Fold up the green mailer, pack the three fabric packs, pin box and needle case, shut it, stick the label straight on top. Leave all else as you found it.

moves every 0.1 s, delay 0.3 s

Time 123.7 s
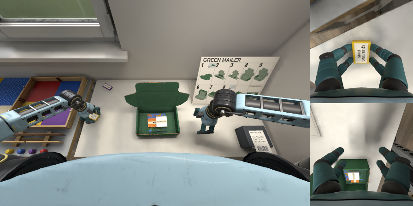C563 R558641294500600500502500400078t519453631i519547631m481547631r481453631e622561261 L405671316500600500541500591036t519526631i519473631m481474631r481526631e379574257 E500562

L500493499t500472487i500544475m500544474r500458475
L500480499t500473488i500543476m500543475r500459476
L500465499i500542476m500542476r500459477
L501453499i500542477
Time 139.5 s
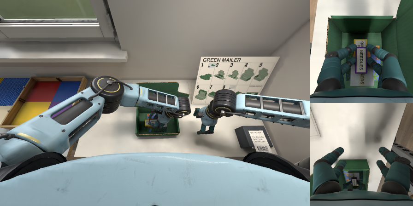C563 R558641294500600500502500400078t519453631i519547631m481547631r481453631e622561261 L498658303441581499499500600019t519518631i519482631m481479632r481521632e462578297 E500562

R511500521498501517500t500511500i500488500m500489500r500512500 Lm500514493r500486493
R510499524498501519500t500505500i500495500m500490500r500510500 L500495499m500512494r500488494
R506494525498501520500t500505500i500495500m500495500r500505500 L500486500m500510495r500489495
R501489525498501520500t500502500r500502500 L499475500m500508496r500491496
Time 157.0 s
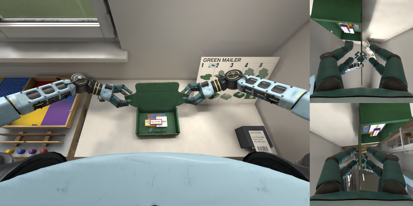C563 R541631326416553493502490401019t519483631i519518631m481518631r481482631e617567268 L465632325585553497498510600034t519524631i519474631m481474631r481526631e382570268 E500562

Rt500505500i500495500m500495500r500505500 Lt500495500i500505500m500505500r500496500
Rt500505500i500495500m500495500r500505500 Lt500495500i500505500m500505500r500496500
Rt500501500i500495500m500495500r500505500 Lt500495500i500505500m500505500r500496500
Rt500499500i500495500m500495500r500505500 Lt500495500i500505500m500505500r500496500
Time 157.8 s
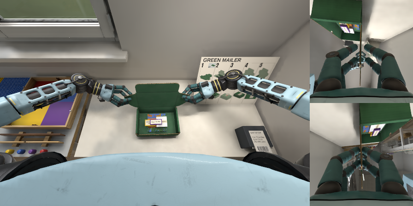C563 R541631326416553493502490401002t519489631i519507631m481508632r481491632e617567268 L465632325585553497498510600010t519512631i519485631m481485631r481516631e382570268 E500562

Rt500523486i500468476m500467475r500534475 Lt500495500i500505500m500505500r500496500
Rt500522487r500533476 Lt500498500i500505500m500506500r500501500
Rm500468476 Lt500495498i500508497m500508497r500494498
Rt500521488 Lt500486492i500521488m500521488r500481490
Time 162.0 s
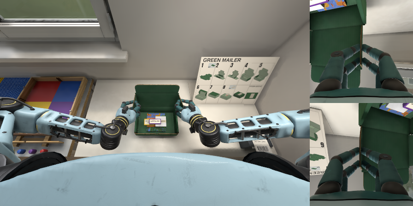C563 R533631314484552584402500480000t518492630i519505629m481506630r481493630e610577274 L475632313512552584401500514000t519506630i519493631m481494630r481506629e400584281 E500562

R496527475532510504500t500522487i500470478m500469478e470556459 L505522473533490498500e529547454
R498529475533505503500e474545458 L503524474533496499500e525537456
R499523482524501502500e481529469 L502518481525499500500e517524468
R499514489 L501510489
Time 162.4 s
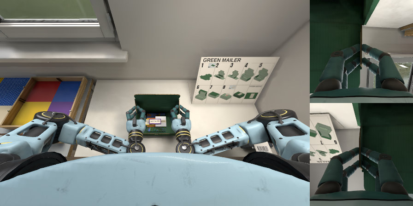C562 R530636308506524597400498507000t518492630i519504629m481506630r481494630e595599269 L478636307489526596401503488000t519506630i519493631m481494630r481506629e415604272 E500562

R499506495504500501500 Li500533475m500531478r500474483
L500501498501500499500
hold
hold
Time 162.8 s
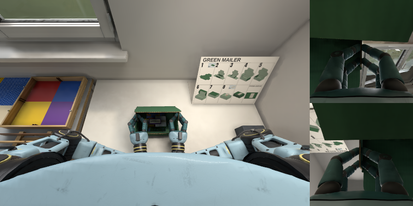C562 R530641302508498600400494508000t518492630i519505629m481506630r481493630e590606262 L478641301487499599401506487000t519506630i519493631m481494630r481506629e419610264 E500562

hold
hold
hold
L501499499
hold
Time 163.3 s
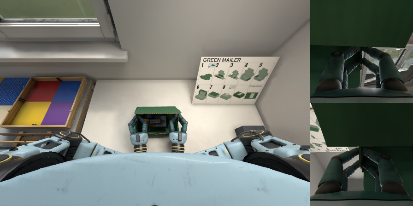C562 R530641302508497600401494508000t518492630i519505629m481506630r481493630e590606262 L479641301487498599401507487000t519506630i519493630m481494630r481506629e419610263 E500562

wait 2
Lt500486493i500522487m500520489r500483491
Lt500498499i500504498m500504498r500497499
Lt500502500i500498500m500498500r500502500
Lt500503500i500496500m500496500r500503500
Lt500508500i500492500m500492500r500508500
Lt500522500i500479500m500479500r500524501
Lt500533498i500474500m500473500r500536500
Lt500531497r500525501
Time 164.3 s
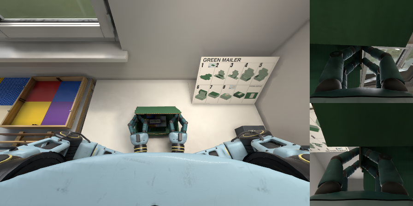C562 R530641302508497600401494508000t518492630i519505629m481506630r481493630e590606262 L479641301487499599401507487003t519510631i519490631m481491630r481510629e419610263 E500562

Lt500514499m500488500r500510500
Rt501523486i500471479 Lt500499501r500499500
Lt500493502i500498500
Lt500494501
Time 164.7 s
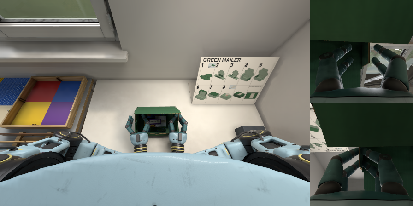C562 R530642302508497600400494508000t518492630i519505629m481506630r481494630e590606262 L479641301487499599401507487061t519543629i519466631m481466631r481540631e419610263 E500562

hold
hold
L494500499500510506500e479492496
L488501496500519510500e461485491
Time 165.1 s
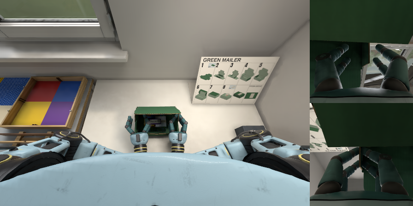C562 R530641302508497600400494508000t519492630i519505629m481506630r481494630e590606262 L479641301487499599401507487058t519538631i519463631m481464631r481537631e419610263 E500562

L486502482500519510500e459488479
L488503469499513506500e469493471
L489503465494513504500e468488476
L487502472488519504500
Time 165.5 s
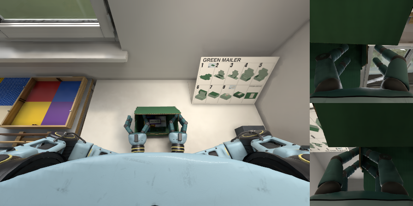C562 R529642302508497600400494508000t519492630i519505629m481506630r481494630e590606261 L477641300499499600400500499058t519537631i519463631m481464631r481537631e409607260 E500562

L483501487483526505500
L479501501480530506500
L477501510478532506500
L478501514477533506500
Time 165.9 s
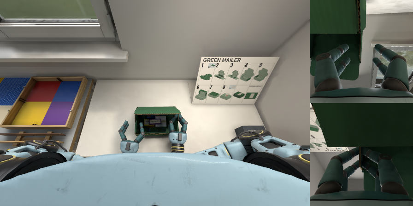C562 R529642302508497600400494508000t519492630i519505629m481506630r481494630e590606262 L473643290519508598402495519058t519537631i519463631m481464631r481537631e396599255 E500562

L479500516476533507500
L480499518476533508500
L480496520477533511500
L481492521479532512500
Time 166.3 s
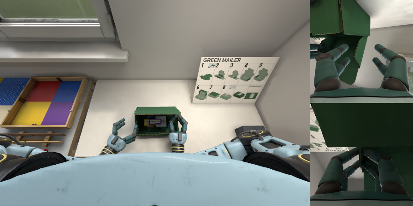C562 R530642302508497600400494508000t519492630i519505629m481506630r481494630e590606262 L467644293551534579416498555058t519537631i519463631m481463631r481537631e379574254 E500562

Re501500499 L487489518484525511500e495473499
L491488515489518510500e498481509
L494489513493512509500e500487510
L495491512495510509500e501492509
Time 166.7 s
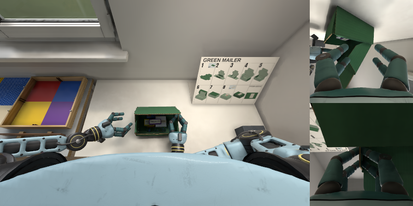C562 R530642302508497600400494508000t519492630i519505629m481506630r481494630e590606262 L461643299569558544442507581058t519537631i519463631m481463631r481537631e374559248 E500562

L496491510495510509500e501496507
L497491510496510508500e502498508
L499483515495513512500e503497514
L502473522494519519500e506493529
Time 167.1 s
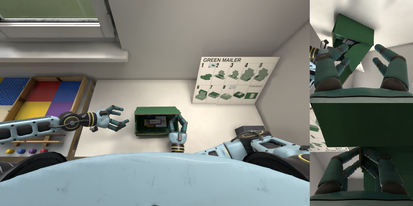C562 R530642302508497600400494508000t519492630i519505629m481506630r481494630e590606261 L458640303568568528455510589058t519537631i519463631m481463631r481537631e374555251 E500562

L509462528493523526500
L519456531492525530500
L535455528491524531500
L552458522490521530500
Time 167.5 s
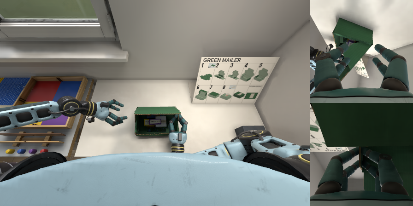C562 R530642302508497600400494508000t519492630i519505629m481506630r481494630e590606262 L458634308559580511470509595058t519537631i519463631m481463631r481537631e376553260 E500562

L567463515489517528500
L578467511488514526500
L584475505490511521500e606481559
L586484500493508515500
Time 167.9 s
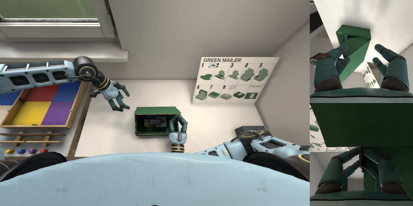C563 R530642302508497600400494508000t519492630i519505629m481506630r481494630e590606261 L469620317528595489493513599058t519537631i519463631m481463631r481537631e395544289 E500562

L582493495496505509500
L576499491
L563505486
L547509480
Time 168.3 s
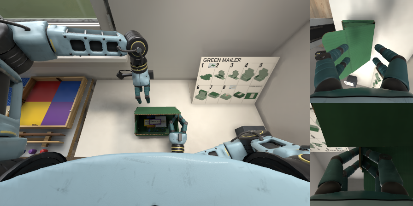C563 R529642301508497600401494508000t519492630i519505629m481506630r481494630e590606261 L496612319502597476500524597058t519537631i519463631m481463631r481537631e430540305 E500562

L529509481
hold
hold
hold
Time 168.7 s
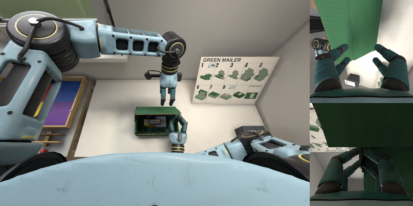C563 R529642302508497600401494508000t519492630i519505629m481506630r481494630e589606261 L516613313498597474501526597058t519537631i519463631m481463631r481537631e447542306 E500562

hold
L500500499
L500502497
L498508490500499499500
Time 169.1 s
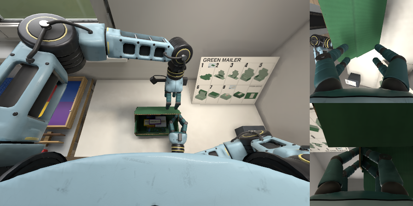C563 R529642302508497600400494508000t519492630i519505629m481506630r481494630e590606261 L519614312499597475501525597058t519537631i519463631m481463631r481537631e447543306 E500562

L496514482500498499500
Rt500523485i500471480m500469479 L496517477503498500500
L497518477506498500500
L496521480506499500500
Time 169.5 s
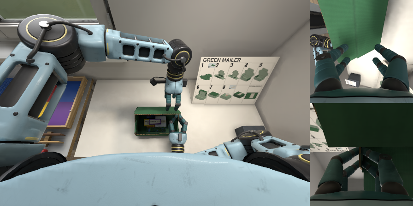C563 R529642302508497600400494508000t519492630i519505629m481506630r481494630e590606261 L518617309500597475500525597058t519537631i519463631m481463631r481537631e446543306 E500562

L492525485504500500500m500497500
R499499501 L486527491504501500500i500497501m500497501
L483526496504501500500m500496501
L487518498i500497501m500499500
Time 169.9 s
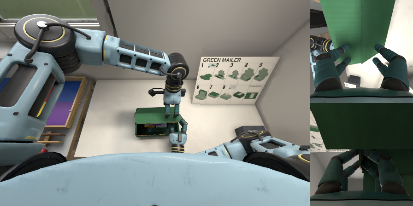C563 R529642301508497600400494508000t519492630i519505630m481506630r481494630e589606261 L517623303501598480498520598056t519537631i519465630m481465631r481537631e444544306 E500562

hold
L497504500m500501500
hold
Li500501500
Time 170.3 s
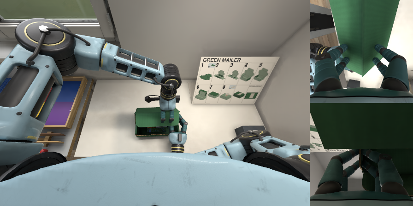C562 R529642302508497600400494508000t519492630i519505630m481506630r481494630e589606261 L513630302501599483499517599060t519537631i519461631m481462631r481537631e442545307 E500562

Rt500522486i500472481m500470480r500531478
Rt500511494i500486492m500485492r500516491 Li500502500m500502500
Rt500499500i500501500m500501500r500499500
Rt500498500i500502500m500502500r500498500 Li500503500
Rt500496500i500504500m500504500r500496500 L499502500501500500500
Rt500489500i500514500m500513500r500487500 Lm500502500
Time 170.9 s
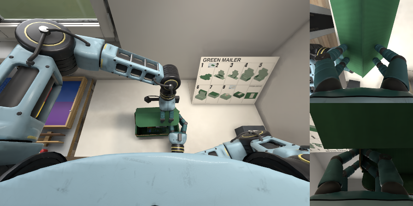C562 R529642302508497600401494508000t518492630i519505630m481507630r481493630e589606261 L513630302501599483499517599060t519537631i519461631m481462631r481537631e442545307 E500562

Rt500486500i500515501m500515500r500484500
Rt500488500m500511501r500488500 Li500504501m500503501
Rt500496500r500495500
Rt500501500
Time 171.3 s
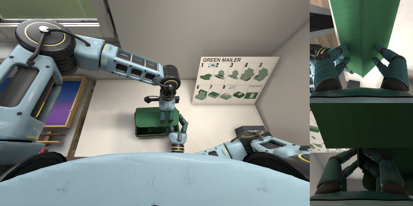C562 R529642302508498600401494508014t518483630i519513630m481515630r481485631e589606261 L513630302501599483499517599060t519537631i519461631m481462631r481537631e442545307 E500562

Lm500503500
Rt500502501 Li500505500
hold
Li500505499
